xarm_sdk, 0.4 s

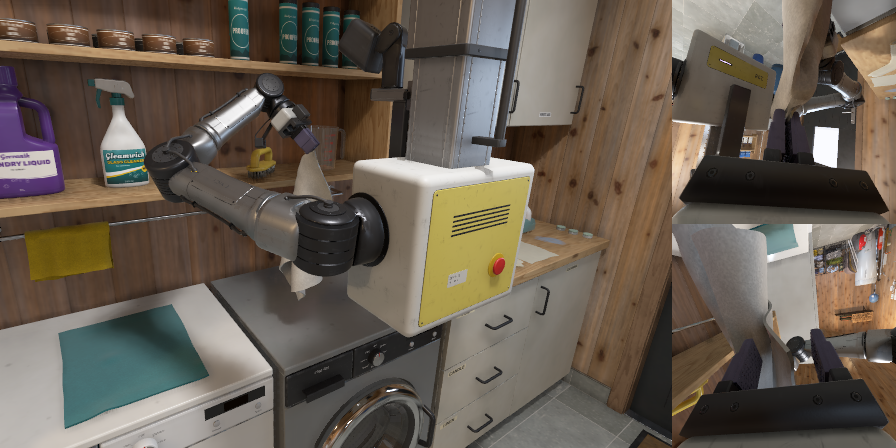R 338 -15 288, 14 95 -28, -99 15 0, 60. L 396 45 528, -58 -40 -71, 57 -82 0, 4. Base. Camera -469 577 653, 77 -55 -31, -57 -82 4
right.set_servo_cartesian([338.4, -15.1, 287.8, 179.8, 73.9, -98.7])
right.set_gripper_position(544)
left.set_servo_cartesian([395.9, 45.4, 528.5, 179.9, 45.1, 34.5])
left.set_gripper_position(36)
base.move(0.0, 0.0, 0.0)

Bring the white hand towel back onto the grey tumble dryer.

right.set_servo_cartesian([338.9, -13.7, 286.7, 180.0, 73.8, -98.5])
right.set_gripper_position(539)
left.set_servo_cartesian([395.8, 45.1, 528.6, 179.8, 45.1, 34.4])
left.set_gripper_position(2)
base.move(0.0, 0.2, 0.0)
